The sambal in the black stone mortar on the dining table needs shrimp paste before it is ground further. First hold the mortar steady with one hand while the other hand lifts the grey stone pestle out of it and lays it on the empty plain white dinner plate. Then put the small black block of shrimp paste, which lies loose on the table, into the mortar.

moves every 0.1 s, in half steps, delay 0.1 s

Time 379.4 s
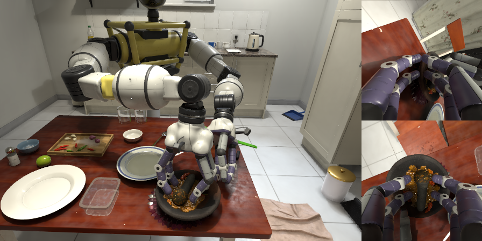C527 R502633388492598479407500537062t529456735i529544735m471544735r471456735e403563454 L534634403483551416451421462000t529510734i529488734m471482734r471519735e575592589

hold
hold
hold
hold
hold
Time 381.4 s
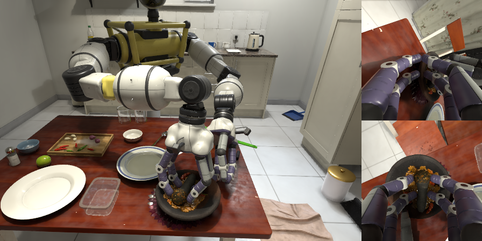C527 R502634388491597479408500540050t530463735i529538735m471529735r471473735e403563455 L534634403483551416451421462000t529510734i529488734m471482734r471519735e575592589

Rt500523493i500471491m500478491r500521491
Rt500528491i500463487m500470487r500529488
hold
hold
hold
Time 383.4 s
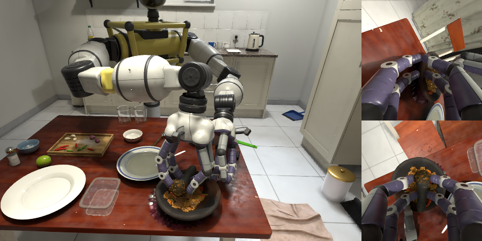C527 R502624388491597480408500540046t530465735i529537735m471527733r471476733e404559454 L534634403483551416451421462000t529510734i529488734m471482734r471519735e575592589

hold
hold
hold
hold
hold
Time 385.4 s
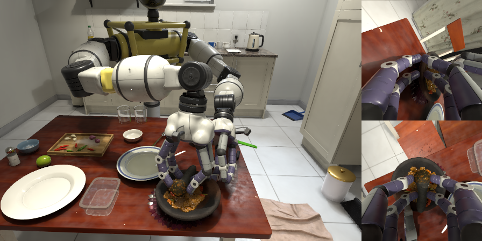C527 R502624388491597479408500540046t530465735i529537735m471527733r471476733e404559454 L534634403483551416451421462000t529510734i529488734m471482734r471519735e575592589

hold
hold
hold
hold
hold
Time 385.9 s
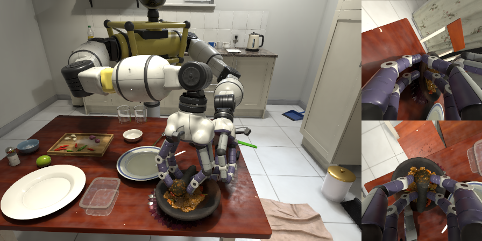C527 R502624388491597479408500540046t530465735i529537735m471527733r471476733e404559454 L534634403483551416451421462000t529510734i529488734m471482734r471519735e575592589

hold
hold
hold
hold
hold
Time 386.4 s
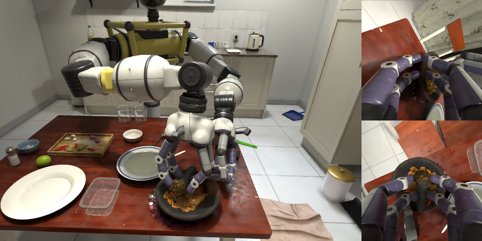C527 R502624388491597479408500540046t530465735i529537735m471527733r471476733e404559454 L534634403483551416451421462000t529510734i529488734m471482734r471519735e575592589

hold
hold
hold
hold
hold
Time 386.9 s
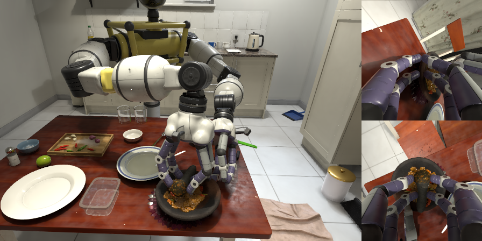C527 R502624388491597479408500540046t530465735i529537735m471527733r471476733e404559454 L534634403483551416451421462000t529510734i529488734m471482734r471519735e575592589

hold
hold
Li500504499
hold
Li500503499
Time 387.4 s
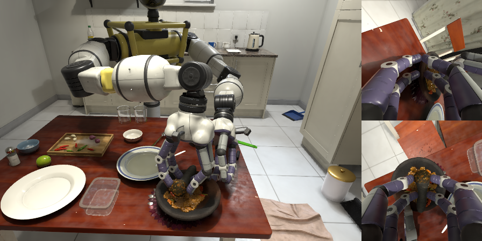C527 R502624388491597479408500540046t530465735i529537735m471527733r471476733e404559454 L534634403483551416451421462000t529510734i529488734m471482734r471519735e575592589

hold
hold
hold
hold
hold
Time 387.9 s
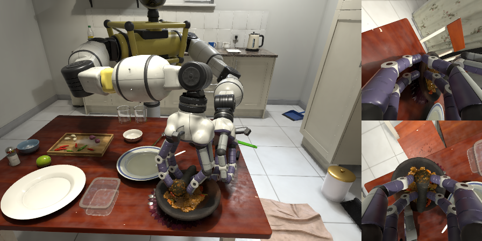C527 R502624388491597479408500540046t530465735i529537735m471527733r471476733e404559454 L534634403483551416451421462000t529510734i529488735m471482734r471519735e575592589

hold
hold
hold
hold
hold
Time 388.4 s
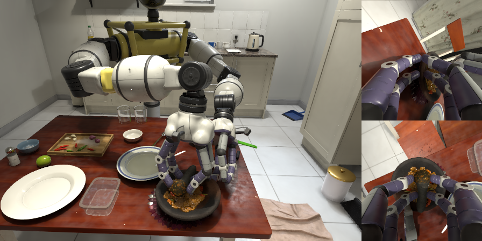C527 R502624388491597479408500540046t530465735i529537735m471527733r471476733e404559454 L534634403483551416451421462000t529510734i529488735m471482734r471519735e575592589

hold
hold
hold
hold
hold
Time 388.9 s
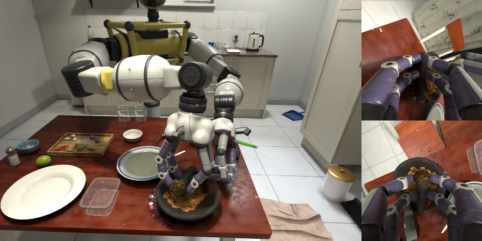C527 R502624388491597479408500540046t530465735i529537735m471527733r471476733e404559454 L534634403483551416451421462000t529510734i529488735m471482734r471519735e575592589

hold
hold
hold
hold
hold
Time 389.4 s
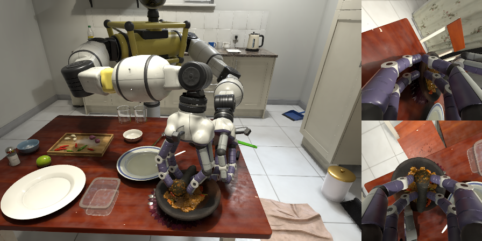C527 R502624388491597479408500540046t530465735i529537735m471527733r471476733e404559454 L534634403483551416451421462000t529510734i529488735m471482734r471519735e575592589

hold
Lt500499499
Li500502498
hold
Li500502499
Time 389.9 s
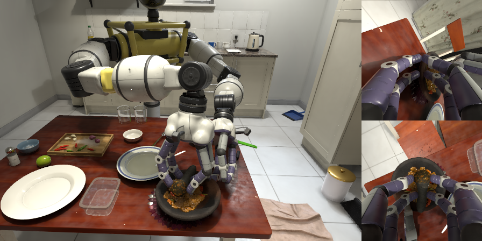C527 R502624388491597479408500540046t530465735i529537735m471527733r471476733e404559454 L534634403483551416451421462000t529511734i529488734m471482734r471519735e575592589

hold
hold
Lt500498500
hold
hold
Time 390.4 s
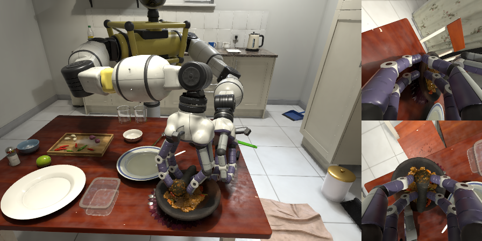C527 R502624388491597479408500540046t530465735i529537735m471527733r471476733e404559454 L534634403483551416451421462000t529510734i529488734m471482734r471519735e575592589

Lt500498499
Li500503499
hold
hold
hold
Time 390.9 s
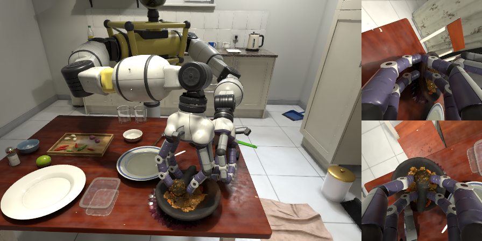C527 R502624388491597479408500540046t530465735i529537735m471527733r471476733e404559454 L534634403483551416451421462000t529510734i529487734m471482734r471519735e575592589

hold
hold
hold
hold
hold
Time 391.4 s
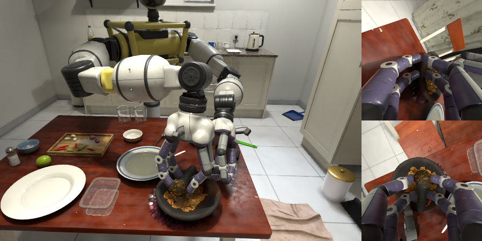C527 R502624388491597479408500540046t530465735i529537735m471527733r471476733e404559454 L534634403483551416451421462000t529510734i529487734m471482734r471519735e575592589

hold
hold
hold
hold
R487478502
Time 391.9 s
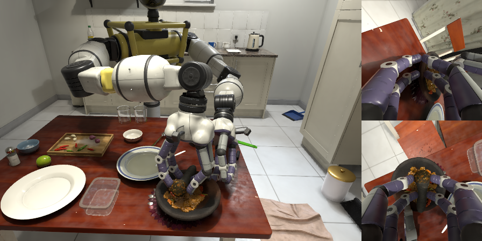C527 R502624388491597479408500540046t530465735i529537735m471527733r471476733e404559454 L534634403483551416451421462000t529510734i529487734m471482734r471519735e575592589

R472460504
R452452504
R432460505
R415474505501502501500
R400484507
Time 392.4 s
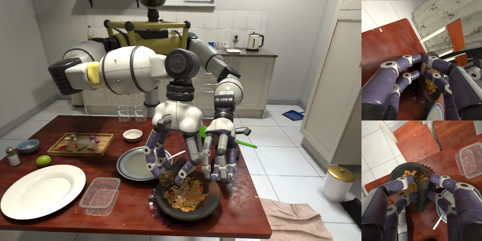C527 R491615389492597478408501540046t529465735i529537735m471527733r471476733e393556453 L534634403483551416451421462000t529510734i529487734m471482734r471519735e575592589

R390492509
R386498507
R383502507503500503500
R386502510
R384504509
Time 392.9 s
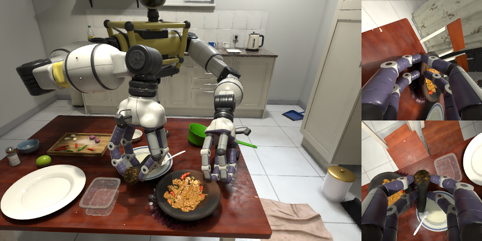C527 R462614391491597476408501540046t529465735i529537735m471527733r471476733e365557452 L534634403483551416451421462000t529510734i529487734m471482734r471519735e575592589

R384504509
R384502509503502503500
R386502510
R384502509
R381502509
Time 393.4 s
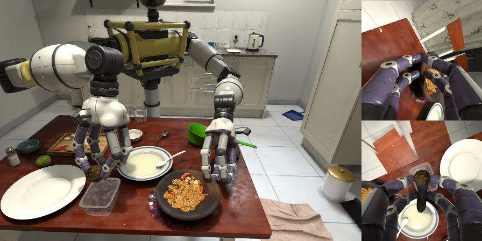C527 R431615393491597476408501540046t529465735i529537735m471527733r471476733e336558459 L534634403483551416451421462000t529510734i529487734m471482734r471519735e575592589

R386502507
R387504509501500501500
R386506510
R390506509
R401514508
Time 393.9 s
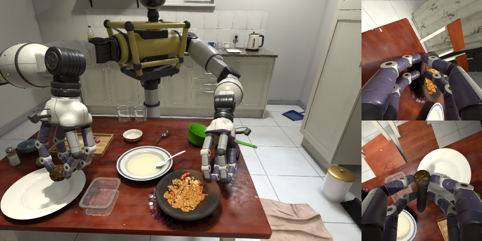C527 R401617395491597476408501540046t529465735i529537735m471527733r471476733e310556471 L534634403483551416451421462000t529510734i529487734m471482734r471519735e575592589

R412524508500502503500
R424538508
R439546506
R456550503
R470552502
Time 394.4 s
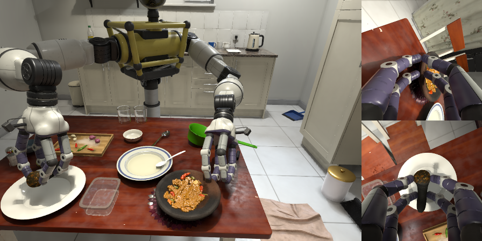C527 R380626397490596476408500540046t529466735i529537735m471527733r471476733e293553484 L534634403483551416451421462000t529510734i529487734m471482734r471519735e575592589

R482548502501500501500
R487544502
R490536502
R490532502
R493522502
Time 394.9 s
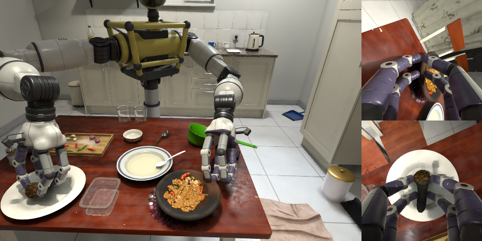C527 R376639397489597477408499540046t529465735i529537735m471527733r471476733e290554486 L534634403483551416451421462000t529510734i529487734m471482734r471519735e575592589

R496514502
R499506501
hold
hold
hold
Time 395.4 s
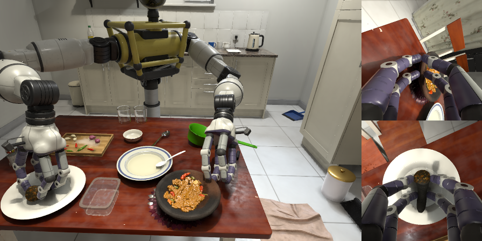C527 R375642397489597477408499540046t529465735i529537735m471527733r471476733e289554487 L534634403483551416451421462000t529510734i529487734m471482734r471519735e575592589

hold
hold
hold
hold
hold
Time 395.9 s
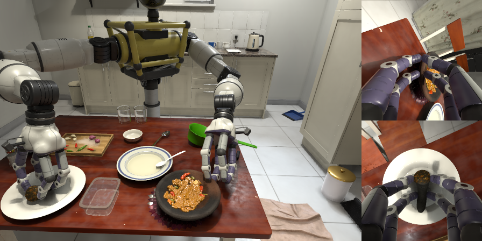C527 R375642397489597477408499540046t529465735i529537735m471527733r471476733e289554487 L534634403483551416451421462000t529510734i529487734m471482734r471519735e575592589

hold
hold
hold
hold
hold
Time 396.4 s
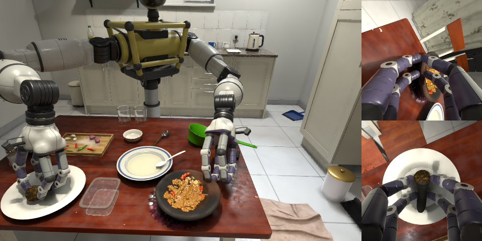C527 R375642397489597477408499540046t529465735i529537735m471527733r471476733e290554487 L534634403483551416451421462000t529510734i529487734m471482734r471519735e575592589

hold
hold
hold
hold
hold
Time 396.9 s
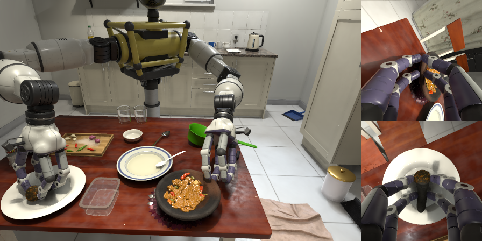C527 R375642397489597477408499540046t529465735i529537735m471527733r471476733e290554487 L534634403483551416451421462000t529510734i529487734m471482734r471519735e575592589

hold
hold
hold
hold
hold
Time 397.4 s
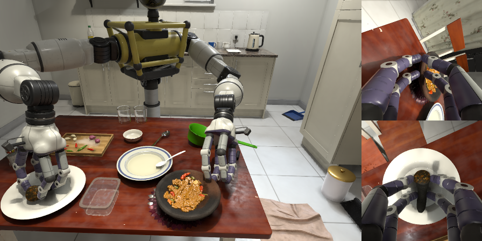C527 R375642397489597477408499540046t529465735i529537735m471527733r471476733e290554487 L534634403483551416451421462000t529510734i529487734m471482734r471519735e575592589

hold
hold
hold
hold
hold
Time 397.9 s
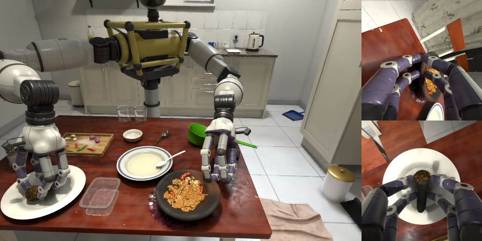C527 R375642397489597477408499540046t529465735i529537735m471527733r471476733e290554487 L534634403483551416451421462000t529510734i529487734m471482734r471519735e575592589

hold
hold
hold
hold
hold
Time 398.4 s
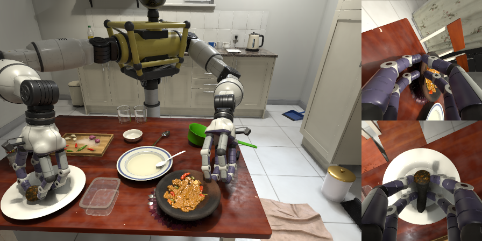C527 R375642397489597477408499540046t529465735i529537735m471527733r471476733e290554487 L534634403483551416451421462000t529510734i529487734m471482734r471519735e575592589

hold
hold
hold
hold
hold
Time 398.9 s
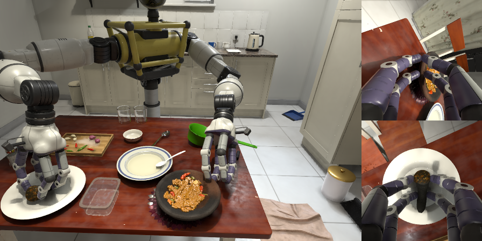C527 R375642397489597477408499540046t529465735i529537735m471527733r471476733e290554487 L534634403483551416451421462000t529510734i529487734m471482734r471519735e575592589

hold
hold
hold
hold
hold
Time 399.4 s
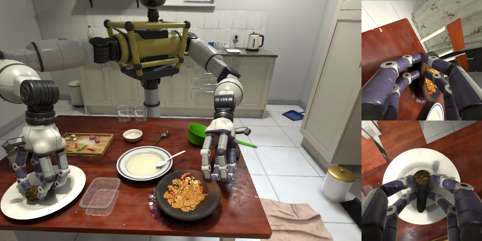C527 R375642397489597477408499540046t529465735i529537735m471527733r471476733e290554487 L534634403483551416451421462000t529510734i529487734m471482734r471519735e575592589

hold
hold
hold
hold
hold
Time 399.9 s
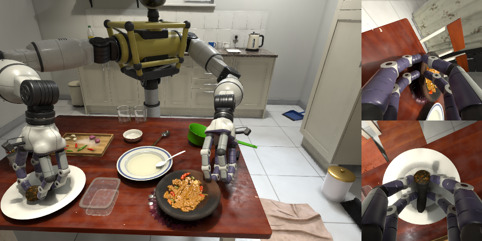C527 R375642397489597477408499540046t529465735i529537735m471527733r471476733e290554487 L534634403483551416451421462000t529510734i529487734m471482734r471519735e575592589

hold
hold
hold
hold
hold
